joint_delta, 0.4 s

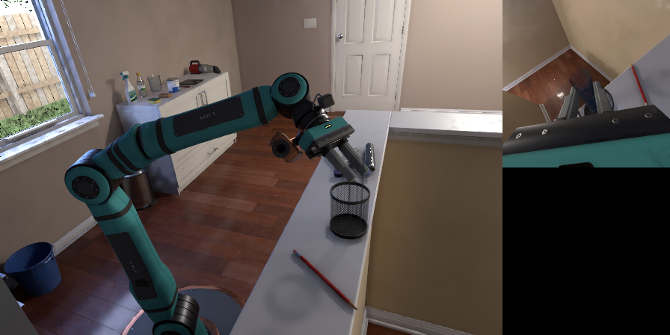R joints -67 -13 90 -45 68 -124, 408 448 1266, 80 21 -57, 26 -97 0, 28. Camera 881 75 1605, -84 27 -47, 36 93 -11

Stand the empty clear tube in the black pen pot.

R501501498506503496518
